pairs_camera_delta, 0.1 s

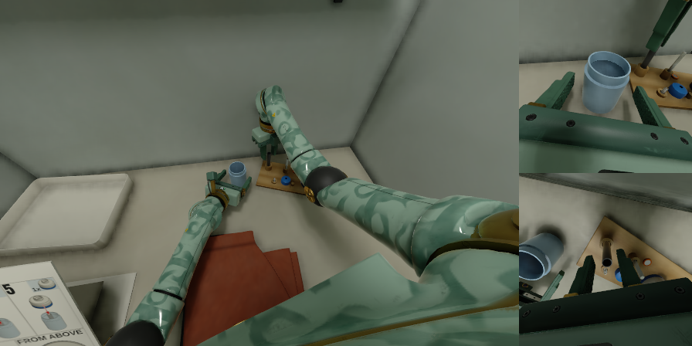R 34 -71 715, 0 64 77, 85 -41 34, 34. L -84 14 701, 32 -51 80, 94 26 -21, 90. Base. Camera 600, 0 -64 -77

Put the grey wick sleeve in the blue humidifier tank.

R: position x=+0 y=+0 z=+0 rotation rx=+0.1 ry=+0.0 rz=+0.0 | L: position x=+5 y=-9 z=+14 rotation rx=-0.2 ry=-0.1 rz=+0.0 | base forward=+0 left=+0 turn_left=+0.0
